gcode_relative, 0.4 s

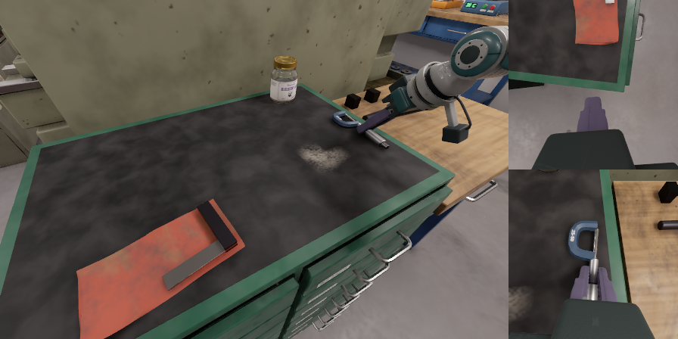R 427 -462 916, 56 -9 -82, -14 -99 1, 11. L 320 223 1021, 5 -25 -97, -98 -21 0, 0. Head -28 44. Camera 173 -39 1191, 64 -34 -69, -47 -88 0

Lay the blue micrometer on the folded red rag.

T1 G91 G1 X-0.7 Y0.4 Z21.6 A0.4 B-0.1 C0.1 S0.0
T2 G91 G1 X0.0 Y0.0 Z0.0 A0.0 B0.0 C0.0 S0.2
